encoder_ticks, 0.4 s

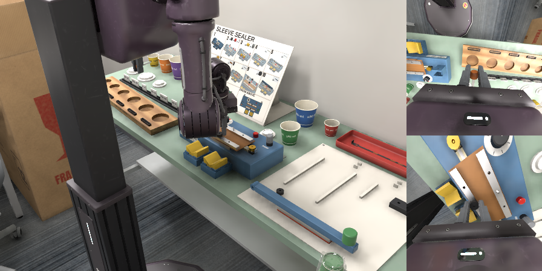R joints -6 6 -51 98 68 -90 102, 303 -41 93, -1 0 -100, 88 -48 0, 21. L joints 57 88 -85 139 -72 -22 135, 248 295 238, 0 0 -100, 5 100 0, 17. Torso joints 948. Base. Camera -479 -870 779, 56 65 -52, 73 -68 -6
1983,2121,1467,3165,2824,1026,3208,21,2699,3044,1076,3634,1232,1800,3585,17,948,0,0,2048

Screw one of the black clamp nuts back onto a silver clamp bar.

1978,2122,1469,3171,2828,1033,3329,0,2698,3044,1076,3635,1232,1799,3586,0,948,0,0,2048
